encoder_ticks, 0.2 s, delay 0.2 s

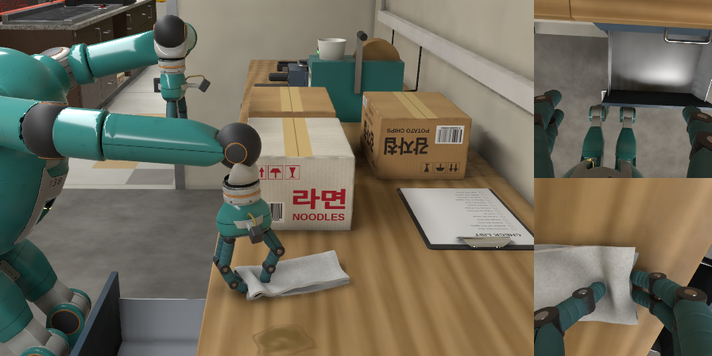R joints 106 76 -84 50 -75 83 -23, 620 -503 878, 7 3 -100, -93 -35 -7, 27, tips 0 -28 145, 12 16 146, -12 17 146. L joints 126 34 -66 93 -77 101 -1, 436 -51 994, 0 0 -100, 0 -100 0, 126, tips 0 75 145, 12 -74 147, -12 -74 147. Torso joints 386. Camera 650 -1397 1387, 0 94 -35, 100 0 0
3256,2913,1096,2617,1190,2989,1784,27,0,-28,145,12,16,146,-12,17,146,3477,2432,1299,3102,1171,3194,2033,126,0,75,145,12,-74,147,-12,-74,147,386

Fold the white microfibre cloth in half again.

3254,2909,1094,2610,1189,2991,1782,21,0,-29,145,12,8,147,-12,11,146,3478,2431,1299,3100,1171,3194,2032,126,0,75,145,12,-74,147,-12,-74,147,386
